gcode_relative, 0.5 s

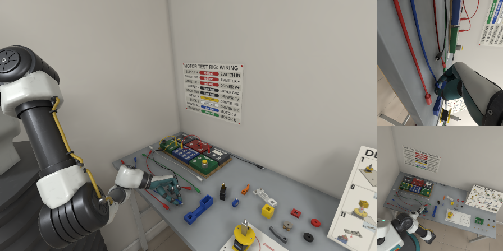R 93 -487 13, -50 -56 -66, 75 -67 0, 1, tips 14 35 125, 16 58 126, 7 44 66, -10 42 58, -22 41 53. Base. Camera -459 -511 580, 91 -7 -41, -11 -99 -7

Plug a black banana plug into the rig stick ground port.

G91 G1 X0.0 Y0.0 Z0.0 A0.0 B0.0 C0.0 S20.1
M100 (thumb) 0.2 -16.1 -0.3
M100 (index) -1.7 19.1 -0.8
M100 (middle) 0.1 -1.0 5.1
M100 (ring) 0.3 -2.3 3.8
M100 (little) -0.5 0.1 1.5
